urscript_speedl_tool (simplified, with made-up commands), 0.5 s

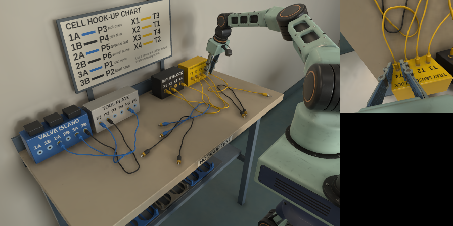R 179 566 1241, -22 95 22, -72 0 -69, 25. Base. Camera 620, -2 55 83, 100 4 0

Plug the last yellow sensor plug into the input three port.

speedl(in_tool([0.019, 0.008, -0.072, -0.04, 0.01, -0.08]), a=5)
rq_move(209)
set_base([0.000, 0.000, 0.000])
